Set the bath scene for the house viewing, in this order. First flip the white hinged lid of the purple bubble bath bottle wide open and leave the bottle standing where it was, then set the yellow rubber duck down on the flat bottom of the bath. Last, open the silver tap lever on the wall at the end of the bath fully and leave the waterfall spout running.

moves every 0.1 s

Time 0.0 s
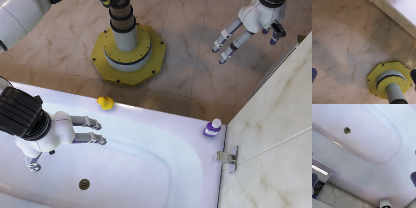C567 R416705294500600500592500539202t529383735i529616735m471616735r471384735e322672345 L583702398500600500408500461201t529617735i529383734m471383734r471617734e610656507

Rt500501500i500499500m500499500r500501500 Lt500499500i500501500m500501500r500499500
R506502502499499499500t500512500i500488500m500488500r500512500 L499501498500499500500t500488500i500512500m500512500r500488500
R515506506498497498500 L498502495499498499500i500512500m500512500r500488500e498493500
R526512511496494496500t500510499i500490499m500490499r500511499 L496505490498496498500t500490500i500511500m500511500r500489500e497487502
R536516514495492494500t500506499i500490499m500490499r500510499 L494506487497494497500t500494500i500511500m500511500r500489500e495484500
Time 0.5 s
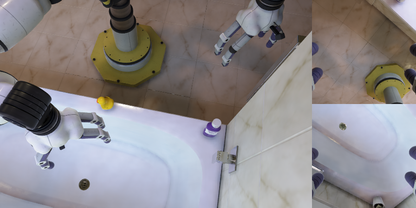C567 R424709297504600496590498544180t529397734i529603735m471602735r471398735e323673344 L582704395502600499410501457180t529603735i529397735m471397735r471603735e609653506

R542519516495491492500t500505500i500489500m500489500r500511500 L492508484496493497500t500495500i500511500m500511500r500489500e494484499
R546520518494491491500t500506500i500488500m500488500r500512500 L491509480495492497500t500494500i500511500m500511500r500489500e493487497
R546520519494491491500t500508500i500488500m500488500r500513500 L490510479494491497500t500493500i500511500m500511500r500489500e493493494
R546520518494490490500t500508500i500488500m500488500r500512500 L489510478493490496500t500492500i500511500m500511500r500489500
R546521518494490490500t500508500i500488500m500488500r500512500 L489511478493490496500t500492500i500511500m500511500r500489500
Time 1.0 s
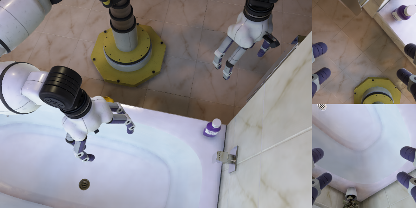C567 R449720306518598486580494559149t529408734i529583734m471583734r471417734e325676343 L578709384509599492418503442151t529592735i529415735m471415735r471585735e604648502

R545521517494490490500t500508500i500488500m500488500r500513500 L489511478494491496500t500492500i500511500m500511500r500489500
R546522518495490489500t500509500i500488500m500488500r500512500 L490512478494491496500t500491500i500512500m500512500r500489500
R545522517495490489500t500510500i500488500m500488500r500512500e502508499 L490513478494491496500t500491500i500512500m500512500r500488500
R546523518494490489500t500510500i500489500m500489500r500505500e502507499 L489513479493491496500t500491500i500512500m500512500r500488500
R546523518493490490500t500510500i500495500m500495500r500505500 L490514478493491496500t500491500i500511500m500511500r500488500
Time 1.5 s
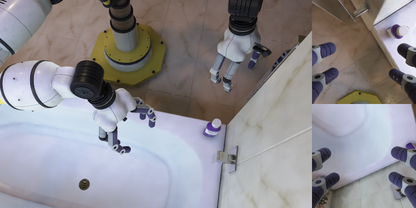C567 R474731315534592481568490573116t529424734i529565734m471565734r471433734e330680341 L573715372519597485430503428118t529578735i529433735m471433735r471567735e598649495

R545523518494490490500t500510500i500496500m500496500r500504500 L490514479494491496500t500490500i500505500m500505500r500495500
R546524518494489490500t500511500r500504500 L489515479494491496500t500490500i500504500m500504500r500496500
R545525517494489490500t500503500i500493500m500493500r500506500 L490517480494491496500t500489500
R545523517493490489500t500512499i500479497m500479497r500522497e509513497 L490516481493491496500t500498499i500506499m500506499r500493499
R544524517493490489500t500505500i500493500m500493500r500507500e510513497 L490516480493491496500t500489498i500521497m500521497r500479497
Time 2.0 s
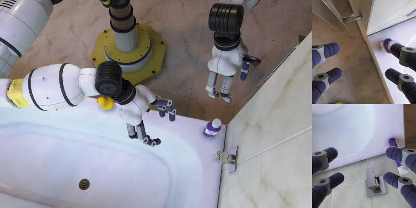C567 R499743324551583478552491585087t529439734i529551733m471551733r471448733e338686338 L568723361528594481445500417098t529565734i529441734m471441734r471558734e590651487

R544525517494490489500t500502501i500507501m500507501r500494501e511516497 L490517480494491496500t500494499i500507499m500507499r500493499
R543525516494490490500t500497501e514518496 L491517480494491496500t500498501i500494501m500494501r500507501
R545526517494490490500t500498500 L489517480494491496500e483512484
R544526516493490490500 L490517481494491495500e483516484
R544525516493490490500 L490515481494492495500e481512484
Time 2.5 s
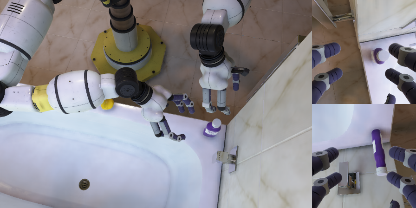C567 R523756333566573480534495594100t529437735i529563735m471563735r471438735e349694335 L564731351539590479460496408095t529561735i529440735m471440735r471560735e580656478

R542528516494491490500 L491516483495493496500
R541525514494491490500 L494514485495494496500
R533517513495493492500 L495508490496495497500
R525514509496495494500 L495507492497497498500
R514510504497497496500 L497506495498498499500
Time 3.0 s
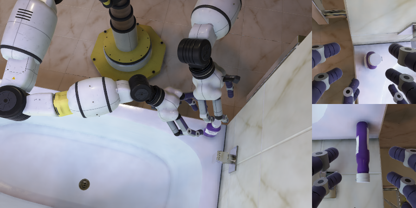C567 R541766340576563484521500598100t529437734i529563735m471563735r471437735e360706334 L561738345545587479469493405096t529561735i529440735m471440735r471561735e571660471

R506504502e501503501
hold
R500499499500500499500 L501499500
R499502499
hold
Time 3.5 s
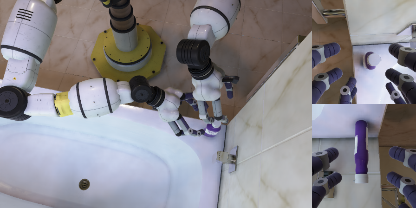C567 R541767340577562484521500598100t529437734i529563735m471563735r471437735e361707334 L561738344545586478470492405096t529561735i529440735m471440735r471561735e570660471

hold
hold
R500500500 L500500500
R500499500 L500499500
hold
hold
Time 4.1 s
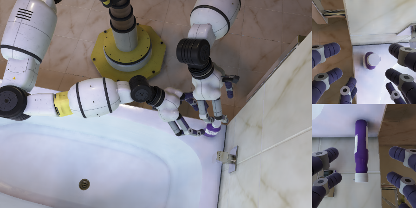C567 R541766340577562483521500598100t529437734i529563735m471563735r471437735e360707334 L561737344545586478470492405096t529561735i529440735m471440735r471561735e571660471

R500501500t500501500i500499500m500499500r500501500
R503505498t500505500i500495500m500495500r500505500 L500503499
R505509497 L501505498
R509516495t500505500i500495500m500495500r500505500 L502509497
R512519494t500505500i500495500m500495500r500505500 L503510496
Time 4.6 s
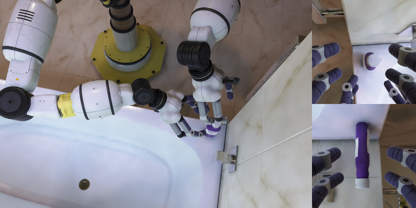C567 R544771338577562484521500598089t529443735i529558735m471558735r471443735e362709334 L562740343545586478470492405096t529561735i529440735m471440735r471561735e570661470

R517522493t500505500i500495500m500495500r500505500e516510500 L502512495
R520523493t500505500i500495500m500495500r500505500e520510500 L502514495
R522522494t500505500i500495500m500495500r500505500 L503516494
R522520495t500505500i500494500m500494500r500505500 L504517493
R520516496t500505500i500494500m500494500r500506500 L504516495
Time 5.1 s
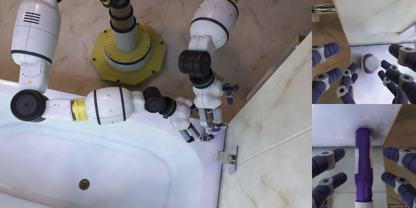C567 R555783335577562484520500598073t529451735i529550735m471550735r471450735e373715335 L563748340545587479470492405096t529561735i529440735m471440735r471561735e568666468

R516512496t500505500i500494500m500494500r500506500 L504514496
R512508497t500505500i500494500m500494500r500506500 L504513497
R509506498t500505500i500494500m500494500r500506500 L504512497
Rt500505500i500494500m500494500r500506500 L505510497
R501501500t500505500i500494500m500494500r500506500 L505509498
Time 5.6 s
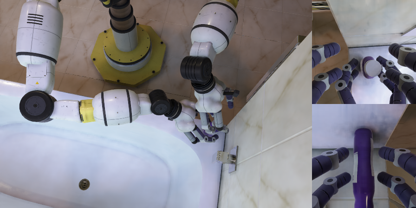C567 R560786334577562484520500598057t529458735i529542735m471542735r471458735e379718336 L566754339545586478470492405096t529561735i529440735m471440735r471561735e567670468

Rt500505500i500494500m500494500r500506500 L504508499
Rt500505500i500494500m500494500r500506500e500497499 L504508499
Rt500505500i500494500m500494500r500506500 L504508498
Rt500505500i500494500m500494500r500506500 L504508498
Rt500505500i500494500m500494500r500506500 L504507499
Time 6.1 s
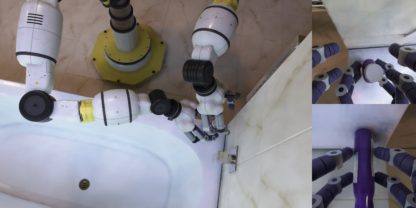C567 R560786334577562483521500598040t529467734i529532735m471532735r471467735e379718335 L568758338545586478470492405096t529561735i529440735m471440735r471561735e568673467

Rt500505500i500494500m500494500r500506500 L504507499
Rt500505500i500494500m500494500r500506500 L504506499
Rt500505500i500499499m500499499r500501499 L502505499
Rt500509496i500485494m500485494r500516494 L501503500
Rt500519492i500470487m500470487r500530487
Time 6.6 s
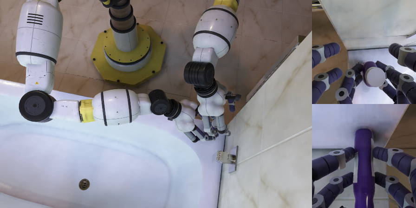C567 R560786334577562483521500598030t529472734i529528734m471528734r471472734e379718335 L569761338545586478470492405096t529561735i529440735m471440735r471561735e568675467

Rt500526488i500458481m500459481r500541481
Ri500460482m500460482r500540482
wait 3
L501501500
hold
L500501500
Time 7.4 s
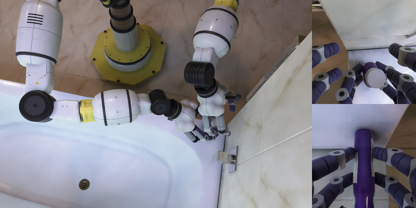C567 R560787334577562484521500598028t530473734i529527734m471527734r471473734e379718335 L570761338545586478470492405096t529561735i529440735m471440735r471561735e568675467

hold
hold
L501500507
L502500512
L502498512
L501497508
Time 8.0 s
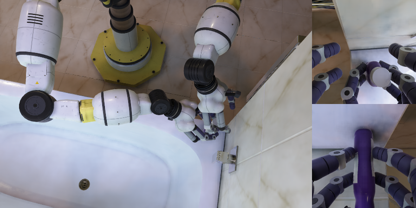C567 R560786334577562484521500598028t529473733i529527734m471527734r471473734e379718335 L570761341546586477470491405096t529561735i529440735m471440735r471564735e572673470

L501495506r500497500
L501492504r500494500
L501489503r500492499
L501487504r500491499
Rr500537484 L501485506r500490499
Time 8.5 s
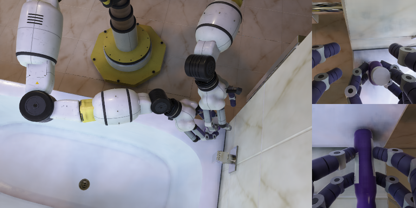C567 R560786334577561483520502598028t529474733i529528734m471529734r471474733e379718335 L570757343546586478470492405096t529561735i529440735m471440735r471566735e574671471

L502482509r500489498
L503483513r500489498
L504486516r500494499
L504491518r500501501
L505496520r500504501
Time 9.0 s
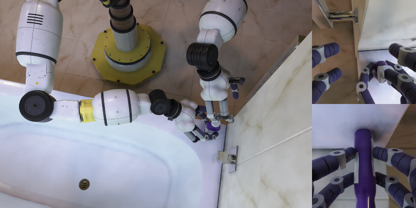C567 R560786334577562483521500598028t529474733i529528734m471528734r471474733e379718335 L572750350546586477469491405096t529561735i529440735m471440735r471556734e581665477

L505502520r500504501
L504505517
L502505510
L500502504r500501500
hold
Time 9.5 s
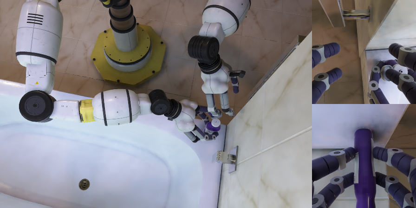C567 R560786334577562484521500598028t529474733i529528734m471528734r471474733e379718335 L573751357545586477469491405096t529561735i529440735m471440735r471561735e587665481

hold
Rt500518493i500468487m500468487r500529489 L501491502
Rt500506498i500489497m500489497r500510497 L501482506
Rt500499500i500501500m500501500r500499500 L502475518500502499500
Rt500497500i500503500m500503500r500498500 L502477530501504499500
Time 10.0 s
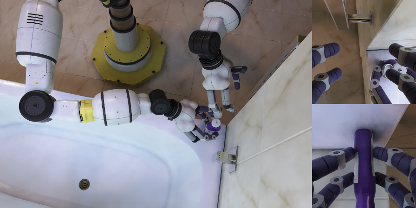C567 R560786334577562484521500598031t530472734i529528735m471529735r471472734e379718335 L573744360546586477468491406096t529561735i529440735m471440735r471561735e590661484

Rt500496500i500505500m500505500r500496500 L502483541502505499500
R499499500t500482500i500518499m500518499r500483499 L502489546503506499500
R492494502t500471501i500528500m500528500r500470500 L502493550504506499500
R483487504t500477501i500524500r500475500 L502493551504506499500
R472480506m500513500 L501492550504505499500
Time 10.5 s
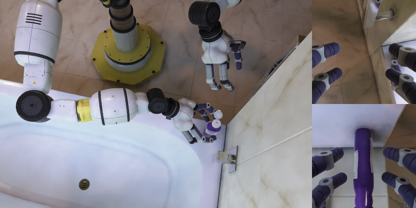C567 R556784335577562483521500598084t530444735i529554735m471555735r471445734e375717335 L574738384546584472457493410096t529561735i529440735m471440735r471561735e605653502

R464476509501499502500t500497500r500496500e466480497 L502493550505505499500
R457479512501499505500i500501500e466473497 L501493547505505499500
R453485513502498508500e467471498 L501493543505504499500
R450491515502498510500e468474500 L501495534505503499500
R450496515503497512500e471476501 L501497522504502500500
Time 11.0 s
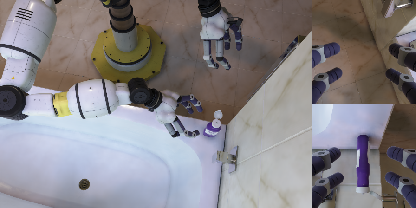C567 R534774341572568484520501598092t530441735i529559735m471559735r471442734e357706335 L574734407545584470447497415096t529561735i529440735m471440735r471561735e616649519

R450497516503497513500e473478502 L501500512
R450495516503497513500e475479503
R449496516502497513500e476480504
R450497515502498513500e477481504
R450496516503498513500
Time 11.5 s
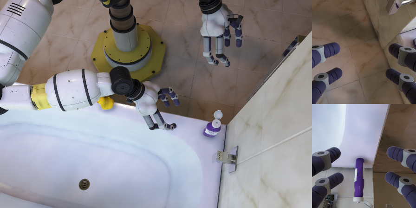C567 R506773349558581488516503599092t530441735i529559735m471559735r471442734e342696337 L574734410545585471447499415096t529561735i529440735m471440735r471561735e616648520

R450497516503498513500
R451498515503498513500
R450499515503497514500
R451499516503497514500e484489506
R449500516503498514500e483489507
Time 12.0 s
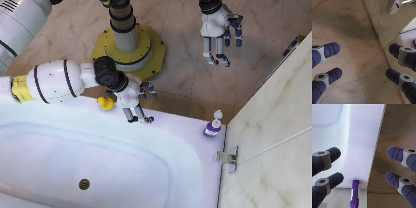C567 R481772356543590492513502599092t530441735i529559735m471559735r471442734e328690342 L574734410545585472447499415096t529561735i529440735m471440735r471561735e616648520

R451501515502498513500e484491507 L500499500
R449502516503498514500e484494507
R450502516503498514500e485495507
R451501515502498514500e487494506
R450502516502498514500
